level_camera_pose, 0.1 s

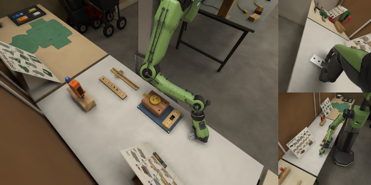R 335 804 234, -2 100 -3, 33 -3 -94, 16, tips 17 25 107, 17 67 108, 6 44 65, -10 41 58. Base. Camera 806, 0 84 54, 100 -1 0
R584701308498600497533497406016t500500500i500500500m500500500r500500500 B500500500

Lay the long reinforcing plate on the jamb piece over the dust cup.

R584700309498600496533497406001t500502498i501495498m500501499
